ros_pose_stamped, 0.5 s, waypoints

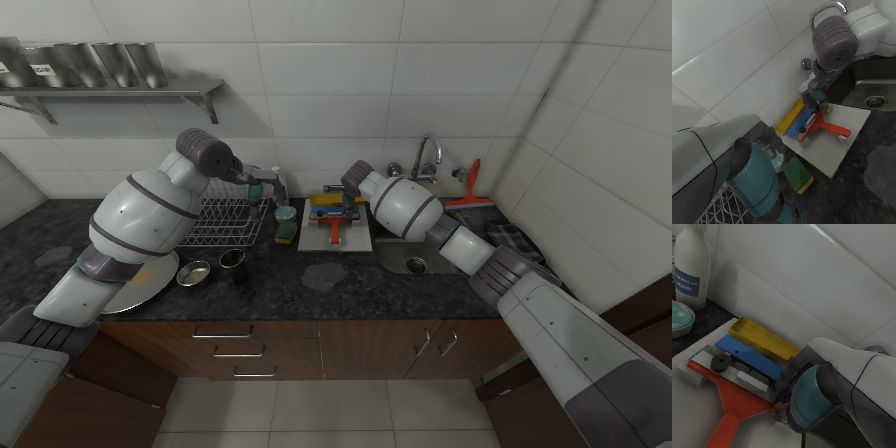R 889 -56 72, 0 -2 -100, 100 -4 0, 18, tips 22 40 153, 33 78 154, 9 78 154. L 728 207 218, 0 0 -100, -91 42 0, 87, tips 22 -5 153, 30 -111 155, 6 -112 154. Base. Head 0 42. Camera 180 0 645, 74 0 -67, 0 -100 0
right_pose: {position: {x: 0.8886, y: -0.0556, z: 0.0721}, orientation: {x: 0.720, y: 0.694, z: -0.008, w: 0.005}}
right_gripper: {position: 0.0176}
right_thumb: {thumb_x: 0.0222, thumb_y: 0.0398, thumb_z: 0.1528}
right_index: {index_x: 0.0334, index_y: 0.0778, index_z: 0.1541}
right_middle: {middle_x: 0.0087, middle_y: 0.0776, middle_z: 0.1542}
left_pose: {position: {x: 0.7283, y: 0.2068, z: 0.2176}, orientation: {x: 0.540, y: -0.842, z: 0.000, w: 0.000}}
left_gripper: {position: 0.0868}
left_thumb: {thumb_x: 0.0215, thumb_y: -0.0046, thumb_z: 0.1534}
left_index: {index_x: 0.0296, index_y: -0.1115, index_z: 0.1549}
left_middle: {middle_x: 0.0060, middle_y: -0.1120, middle_z: 0.1544}
base: {forward: 0.0000, left: 0.0000, turn_left: 0.000}
head: {pan: -0.002, tilt: 0.735}

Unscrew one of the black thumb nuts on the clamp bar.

right_pose: {position: {x: 0.8888, y: -0.0566, z: 0.0725}, orientation: {x: 0.580, y: 0.815, z: 0.003, w: 0.000}}
right_gripper: {position: 0.0188}
right_thumb: {thumb_x: 0.0222, thumb_y: 0.0389, thumb_z: 0.1528}
right_index: {index_x: 0.0335, index_y: 0.0790, index_z: 0.1540}
right_middle: {middle_x: 0.0087, middle_y: 0.0787, middle_z: 0.1543}
left_pose: {position: {x: 0.7285, y: 0.2067, z: 0.2170}, orientation: {x: 0.540, y: -0.842, z: 0.000, w: 0.001}}
left_gripper: {position: 0.0870}
left_thumb: {thumb_x: 0.0222, thumb_y: -0.0037, thumb_z: 0.1534}
left_index: {index_x: 0.0295, index_y: -0.1112, index_z: 0.1549}
left_middle: {middle_x: 0.0060, middle_y: -0.1113, middle_z: 0.1544}
